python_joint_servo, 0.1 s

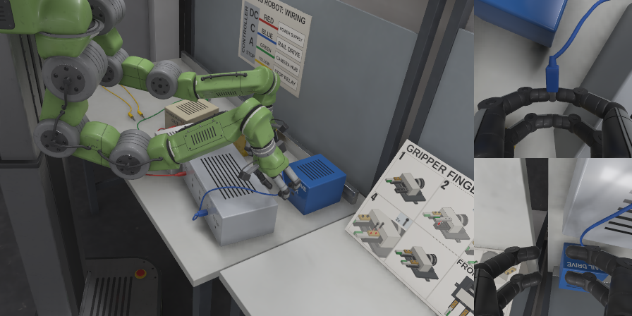R joints 7 -19 77 62 49 -119 -84, 572 -222 978, 41 10 -91, -48 87 -13, 30, tips 19 -23 131, 18 23 131, -18 23 131, -18 -23 131. L joints -15 4 66 33 50 -123 104, 565 36 898, 4 -14 -99, -71 -70 7, 2, tips 19 8 129, 18 -10 129, -18 -5 129, -18 5 129. Torso joints 714. Base. Camera 301 -1134 1726, 13 81 -57, 99 -11 7
right.servo_j([0.123, -0.331, 1.352, 1.080, 0.852, -2.080, -1.473])
right.gripper.move(0.030)
right.move_thumb(0.019, -0.023, 0.131)
right.move_index(0.018, 0.023, 0.131)
right.move_middle(-0.018, 0.023, 0.131)
right.move_ring(-0.018, -0.023, 0.131)
left.servo_j([-0.262, 0.077, 1.158, 0.573, 0.865, -2.143, 1.812])
left.gripper.move(0.002)
left.move_thumb(0.019, 0.008, 0.129)
left.move_index(0.018, -0.010, 0.129)
left.move_middle(-0.018, -0.005, 0.129)
left.move_ring(-0.018, 0.005, 0.129)
torso.move(0.714)
base.move(0.000, 0.000, 0.000)

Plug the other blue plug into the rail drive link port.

right.servo_j([0.116, -0.237, 1.427, 0.876, 1.110, -2.212, -1.382])
left.servo_j([-0.277, -0.024, 1.159, 0.761, 0.806, -2.064, 1.480])
left.gripper.move(0.000)
left.move_thumb(0.019, -0.005, 0.121)
left.move_index(0.018, 0.013, 0.112)
left.move_middle(-0.018, 0.016, 0.113)
left.move_ring(-0.018, -0.016, 0.113)
